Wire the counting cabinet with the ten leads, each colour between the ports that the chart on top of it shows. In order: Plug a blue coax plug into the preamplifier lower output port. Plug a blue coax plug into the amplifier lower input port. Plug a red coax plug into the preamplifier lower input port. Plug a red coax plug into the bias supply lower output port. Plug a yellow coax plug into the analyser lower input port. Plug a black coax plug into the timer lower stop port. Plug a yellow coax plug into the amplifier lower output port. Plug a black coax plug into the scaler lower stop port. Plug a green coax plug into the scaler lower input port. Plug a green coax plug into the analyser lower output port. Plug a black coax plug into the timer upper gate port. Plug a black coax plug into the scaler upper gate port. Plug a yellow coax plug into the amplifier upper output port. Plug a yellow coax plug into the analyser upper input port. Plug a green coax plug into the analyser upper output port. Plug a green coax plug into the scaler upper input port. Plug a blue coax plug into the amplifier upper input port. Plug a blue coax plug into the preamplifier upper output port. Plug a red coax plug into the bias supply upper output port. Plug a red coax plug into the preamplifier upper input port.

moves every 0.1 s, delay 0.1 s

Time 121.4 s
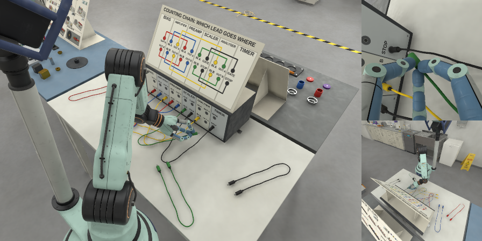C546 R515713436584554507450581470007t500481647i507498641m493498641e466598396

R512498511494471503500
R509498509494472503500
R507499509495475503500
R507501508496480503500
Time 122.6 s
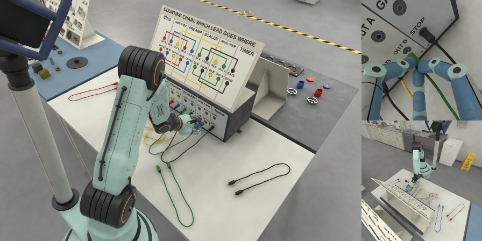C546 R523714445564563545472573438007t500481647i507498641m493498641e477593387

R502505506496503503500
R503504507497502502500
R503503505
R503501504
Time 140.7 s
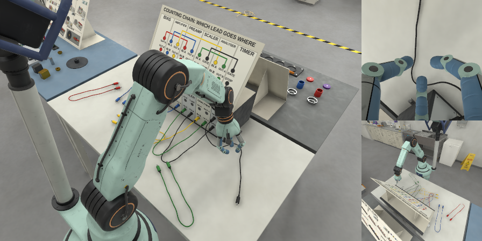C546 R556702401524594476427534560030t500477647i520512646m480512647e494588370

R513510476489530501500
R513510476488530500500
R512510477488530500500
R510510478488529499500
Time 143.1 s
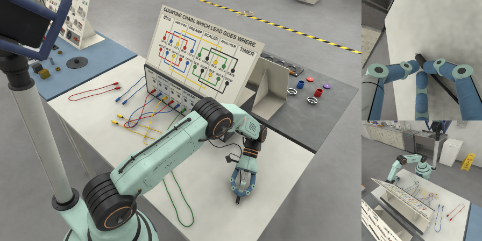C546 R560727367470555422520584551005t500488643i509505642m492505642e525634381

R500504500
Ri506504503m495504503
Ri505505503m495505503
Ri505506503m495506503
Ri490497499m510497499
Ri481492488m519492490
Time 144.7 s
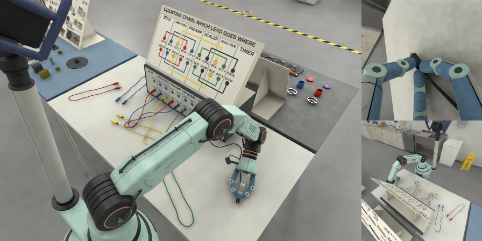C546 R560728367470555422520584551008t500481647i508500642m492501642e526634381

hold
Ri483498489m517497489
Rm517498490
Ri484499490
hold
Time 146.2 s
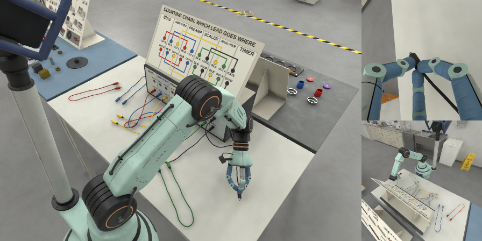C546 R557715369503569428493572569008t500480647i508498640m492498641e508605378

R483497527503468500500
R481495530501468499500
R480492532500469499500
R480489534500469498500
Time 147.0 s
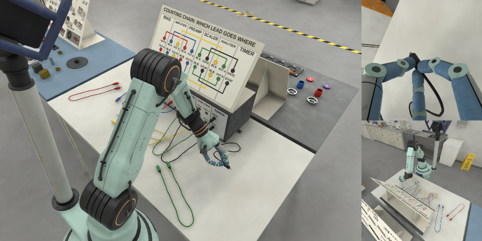C546 R542707397562569463440572535008t500480647i508498640m492498641e482588379

R477485538500469498500
R475485540500468497500
R473487541501468497500
R471490544501468498500
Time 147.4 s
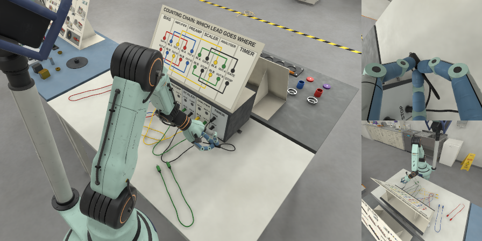C546 R532701415575566496434575505008t500480647i508498640m492498641e473583375

R469493547500468498500
R468495549500468498500
R465497551501468498500
R465498552501468499500
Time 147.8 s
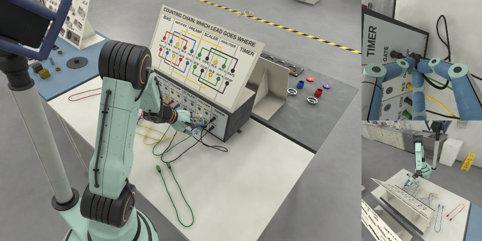C546 R518698437570564532442577474008t500480647i508498640m492498641e468582375

R471501547500472499500
R479503540501477499500
R490505529501485500500
R501506515501493500500
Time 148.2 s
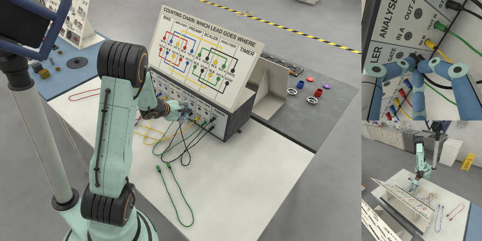C546 R506698457554562556457578454008t500480647i508498640m492498641e468584379

R505504506
hold
R501500500
hold
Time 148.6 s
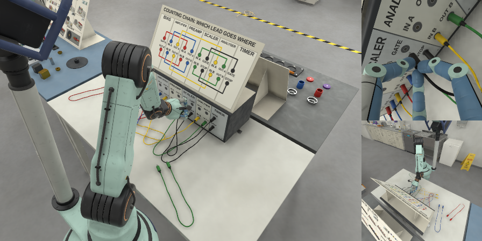C546 R507700460552562559459578454008t500480647i508498640m492498641e469585380

R501500501501500500500
R502501504502501498500
R503501507504502496500
R502502507503501496500
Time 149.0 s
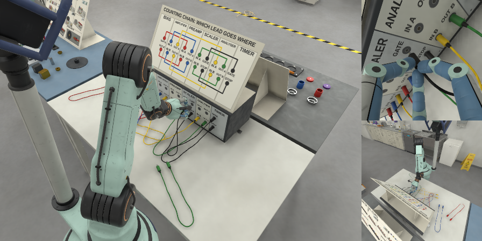C546 R507700461555559560461581457008t500480647i508498640m492498641e469587382

R502501505
R503501504
R503501504
R504500504
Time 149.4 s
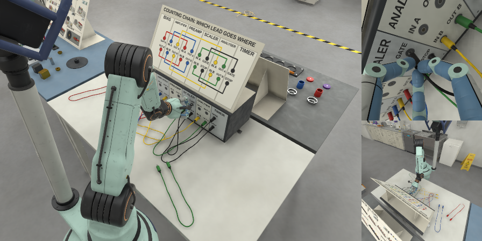C546 R508700463556557560462582457008t500480647i508498640m492498641e470588384

R505499505
R506498506
R507498507
R507499508
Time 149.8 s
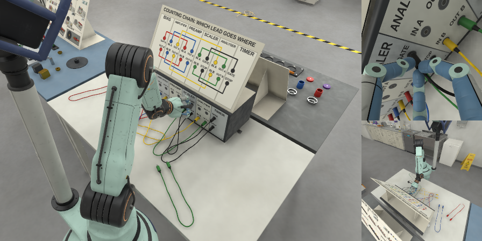C546 R510700465556557560462582457007t500481647i508500641m493499641e470588384

R507500508i483496489m516496490
R506500506
Ri484495489m516494489
R503500502
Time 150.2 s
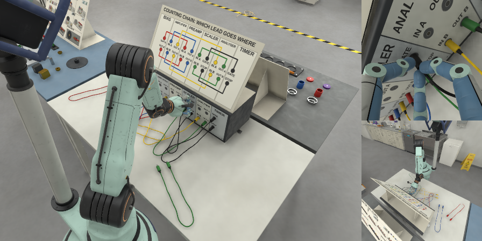C546 R510700465556557560462582457007t500481647i508501641m492501641e470589385

R500501499
R498501498
R497500497
R498500497
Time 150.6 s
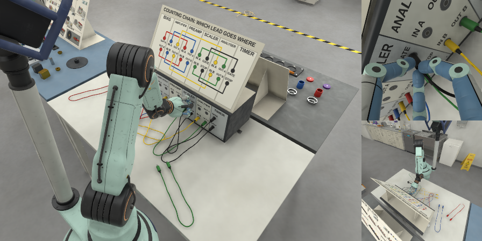C546 R510700465556557560462582457008t500481647i508498640m492498640e470588385

Ri484498490m516497490
hold
hold
Rt500496500i515516508m484514507
Ri518519509m481516508
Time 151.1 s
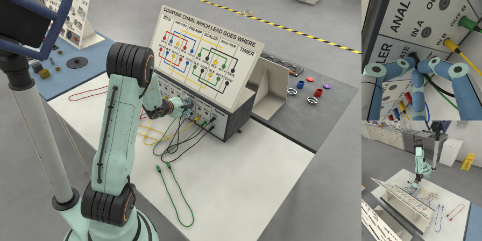C546 R510700465556557560462582457009t500480647i508499640m492498641e470588385

Ri521519508m479519508
Rt500499500i508507503m492509503
R498495499i499499499m502501500
R494486495499499501500i495496499m506497499
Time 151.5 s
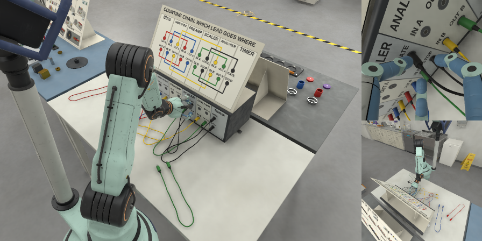C546 R509700464556557560462582457038t500477647i524515648m475515648e470588384

R484482495495495502500i496496499m505497499
R473484499489487503500m503498499
R466491505486480504500
R462499510485475504500
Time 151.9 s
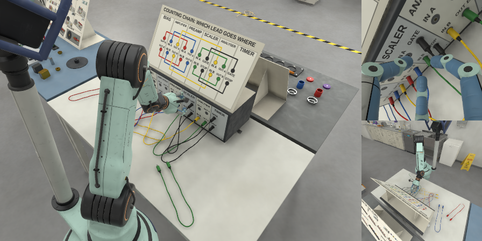C546 R498694464543567560468574440031t500477647i520511647m480512647e467581375

R463504512486473505500
R465507511489474505500
R468508510492475505500
R469509509493476505500
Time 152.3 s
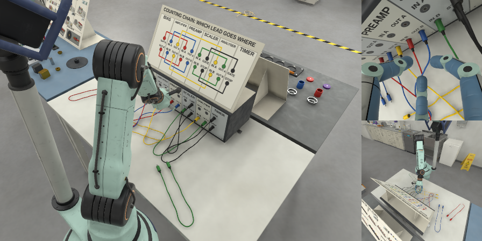C546 R482697468516579559491561421030t500477647i520511647m480512647e467581374

R470510508495476506500
R471509508497476506500
R469511508500474506500
R467512507503472507500
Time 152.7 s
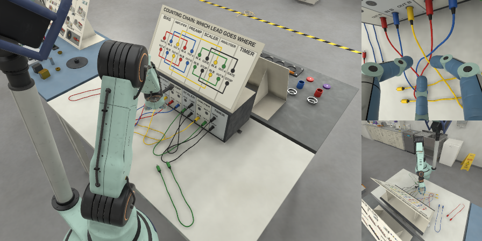C546 R468701472488582556516557419030t500477647i520511647m480512647e468584379

R465515506504471508500
R464517506506470508500
R463518504509470508500
R463519502511472509500
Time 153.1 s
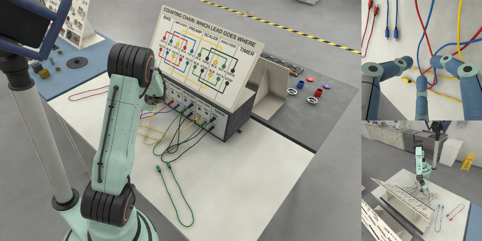C546 R451708474456575550542566438030t500477647i520511647m480512647e471592389

R466521501513474509500
R470523500513477509500
R479521499511483507500
R488519499507491505500
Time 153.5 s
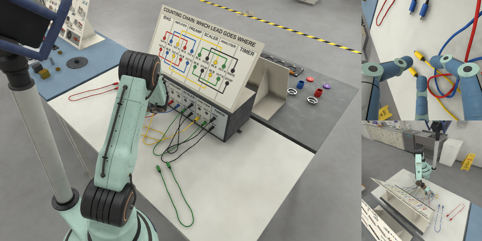C546 R438716474433560543550580466030t500477647i520511647m480512647e473605400

R495514499503496503500
R499507499
hold
hold
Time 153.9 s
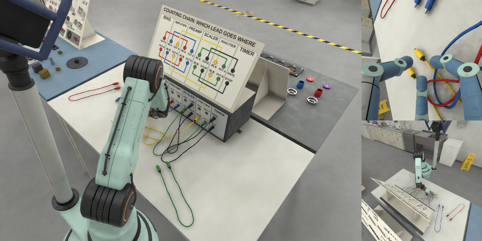C546 R436720473430557542549582470030t500477647i520511647m480512647e474609403

hold
R489503504499500498500t500503499i495498498m504498498
R479507507498499496500t500511495i486492493m514492493
R478510507498499496500t500505498i493497497m506496497
R485511505498499496500t500511495i486492492m514492493
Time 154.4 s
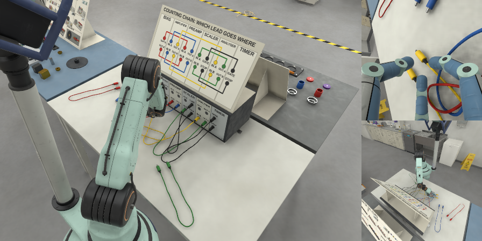C546 R431722475432561541552580469015t500483644i513507644m487508643e470610405

R491511503498499497500t500498502i501501502m498501502
R494511502499499498500t500506498i493496497m507496497
R497509502t500493504i510506506m491505506
R499506501500500499500
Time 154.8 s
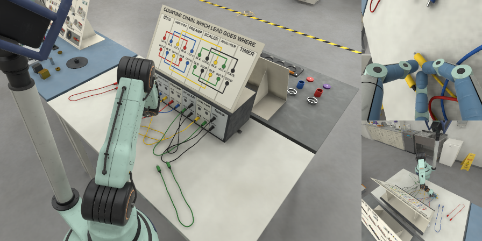C546 R427727477433564538555577468005t500487643i508504642m492504642e468612407

R500504500i510506505m490506505
Rm494504502
Ri505504502m495505502
Ri505505502m495506502
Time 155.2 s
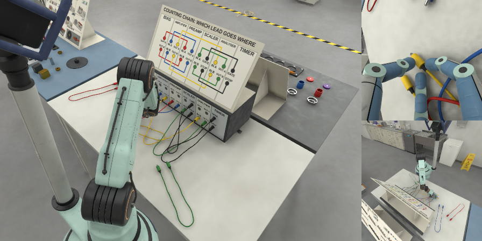C546 R427728477434564539556577468018t500480647i514506645m486506645e468613407

Ri505506502
Ri505506503m495507503
Ri506507503m494507503
Ri506507503m494508503
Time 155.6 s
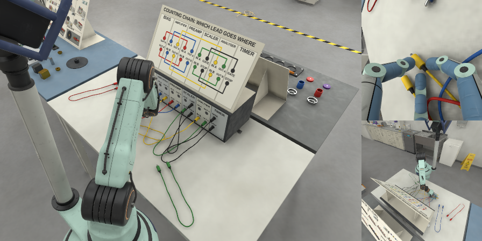C546 R427727477434564539556577468020t500480647i515507645m485507645e468613407

Ri506508503m494508503
Ri500503502m500503502
Ri482492491m518492491
hold
Ri486493492m514493492
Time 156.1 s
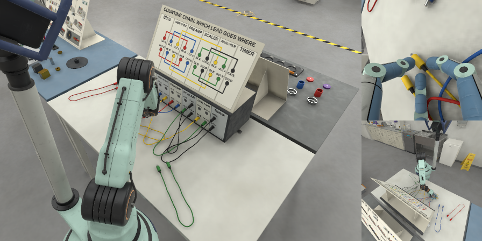C546 R427728477434564538556577468011t500480647i509505644m491505643e468613408

Ri490496495m510496495
Ri490499496m511498495
Rm512498495
hold
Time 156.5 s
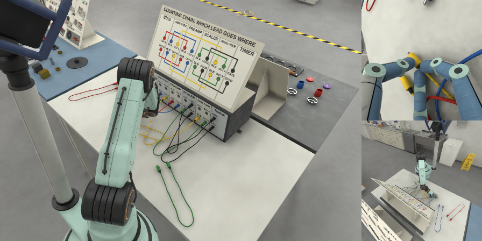C546 R427728477434564538556577468008t500480647i508501643m493501642e468613408

Rm511498494
hold
hold
Ri486495490m514495489
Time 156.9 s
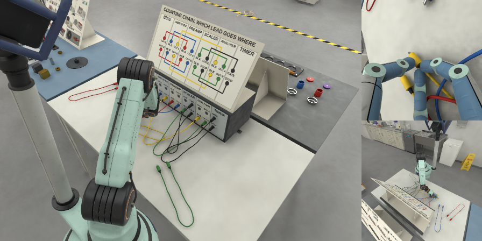C546 R427728477434564538556577468007t500480647i509501643m493501643e468613408

Ri482494487m517494487
Ri483494488
Ri484497490m516497490
hold
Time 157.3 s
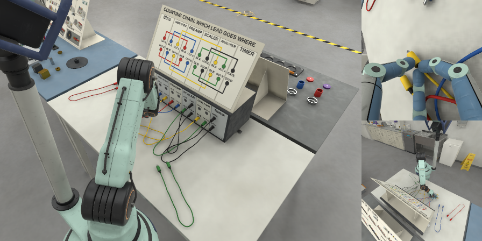C546 R427728477434564538556577468007t500480647i508498641m494498641e468613408

Ri484498491
Ri485499491m515498491
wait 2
Ri482496487m516496488
Ri481495486m518496487
hold
